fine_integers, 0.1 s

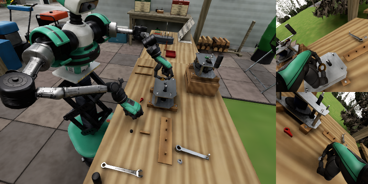R 488 -207 867, 0 0 -100, 98 20 0, 7, tips 18 31 107, 18 61 107, 6 45 63, -10 43 56, -22 42 51. L 581 -9 1017, 2 -20 -98, -99 -15 1, 14, tips 18 -26 107, 17 -66 108, 6 -45 63, -10 -43 56, -22 -41 51. Base. Camera 662 -687 1447, -24 74 -62, 93 35 5
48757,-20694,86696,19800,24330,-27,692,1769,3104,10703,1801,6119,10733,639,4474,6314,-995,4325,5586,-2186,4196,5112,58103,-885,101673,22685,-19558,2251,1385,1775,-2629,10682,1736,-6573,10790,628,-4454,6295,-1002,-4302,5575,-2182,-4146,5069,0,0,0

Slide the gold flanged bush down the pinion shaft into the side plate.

48743,-20693,86686,19802,24337,-19,0,1828,3638,10435,1909,5565,10433,640,4431,6317,-1023,4267,5603,-2150,4201,5126,60425,-2548,101433,22252,-20070,2367,0,1788,-3013,10466,1778,-6009,10603,628,-4457,6287,-1015,-4328,5563,-2104,-4061,5139,8,-2,0
